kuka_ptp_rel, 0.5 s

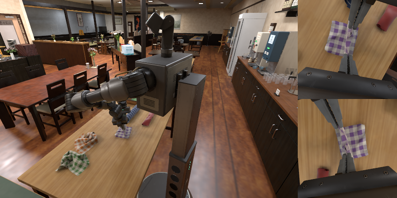R joints 71 6 -108 80 -62 1 44, 422 -21 93, -25 16 -96, 85 50 -14, 2. L joints 69 21 -114 110 -45 -29 108, 368 62 95, 3 -32 -95, -85 -50 14, 4. Torso joints 910. Base. Camera -329 749 841, 49 -75 -45, -83 -55 0

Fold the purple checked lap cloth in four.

R: PTP_REL {A1 -1.95, A2 -7.00, A3 -3.00, A4 -16.77, A5 0.19, A6 7.39, A7 -7.27}
R: GRIP(0.0)
L: PTP_REL {A1 -2.22, A2 2.12, A3 0.19, A4 -7.97, A5 4.10, A6 7.04, A7 -8.49}
L: GRIP(5.0)
